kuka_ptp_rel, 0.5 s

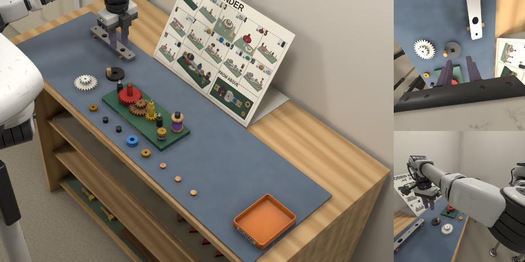R joints -70 95 80 99 84 99 64, 722 179 127, 1 0 -100, 100 -6 1, 30. Torso joints 592. Base. Camera -184 -929 1235, 53 45 -72, 69 -72 5

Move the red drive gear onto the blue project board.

PTP_REL {A1 0.53, A2 -0.51, A3 -1.78, A4 12.78, A5 -2.00, A6 0.09, A7 -13.51}
SET_torso({t1 3.8})
